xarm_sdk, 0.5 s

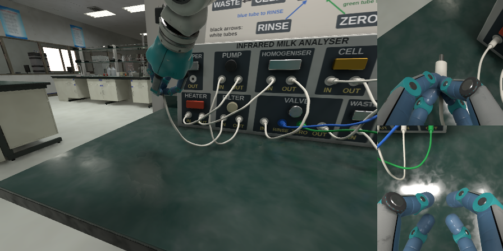R 449 -369 225, 57 0 -82, -57 -71 -40, 22, tips 0 -18 123, 18 0 123, 0 18 123, -18 0 123. L 494 208 162, 54 53 -66, 83 -17 54, 0, tips 0 3 122, 6 0 124, 0 -9 122, -10 0 123. Base. Head 19 19. Camera 166 30 197, 89 31 -33, 32 -95 0
right.set_servo_cartesian([448.9, -368.6, 224.7, -153.8, -24.0, -50.2])
right.set_gripper_position(149)
right.move_thumb(0.0, -17.8, 123.1)
right.move_index(18.0, 0.0, 122.8)
right.move_middle(0.0, 17.8, 123.0)
right.move_ring(-17.9, 0.0, 123.1)
left.set_servo_cartesian([494.2, 207.8, 162.4, 140.7, -31.8, 101.8])
left.set_gripper_position(0)
left.move_thumb(0.0, 2.9, 121.9)
left.move_index(5.9, 0.0, 123.8)
left.move_middle(0.0, -9.1, 122.3)
left.move_ring(-9.6, 0.0, 122.5)
base.move(0.0, 0.0, 0.0)
head.move(19.0, 18.9)

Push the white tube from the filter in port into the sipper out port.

right.set_servo_cartesian([448.9, -368.5, 224.9, -153.8, -24.1, -50.2])
right.set_gripper_position(152)
right.move_index(18.1, 0.0, 122.8)
right.move_middle(0.0, 17.7, 123.0)
right.move_ring(-17.6, 0.0, 123.0)
left.set_servo_cartesian([525.5, 202.0, 183.0, 138.4, -32.9, 85.4])
left.move_thumb(0.0, -17.5, 106.4)
left.move_index(-26.5, 0.0, 95.4)
left.move_middle(0.0, 18.3, 99.8)
left.move_ring(19.7, 0.0, 99.1)
